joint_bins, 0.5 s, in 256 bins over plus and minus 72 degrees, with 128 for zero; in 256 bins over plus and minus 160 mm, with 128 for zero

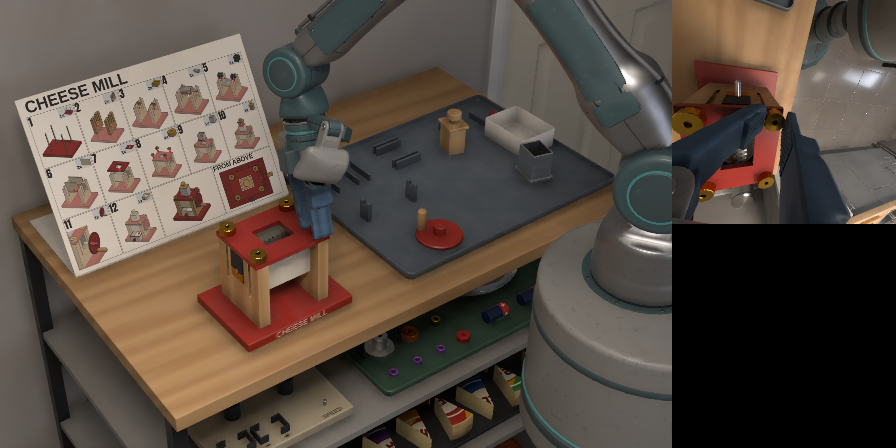R joints -36 34 106 15 56 -60, 384 321 157, -32 4 -95, -94 8 32, 24. Torso joints 269. Base. Camera -759 1073 1165, 67 -46 -59, -56 -83 1

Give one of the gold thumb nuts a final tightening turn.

129 128 129 132 126 135 0 128 128 128 128
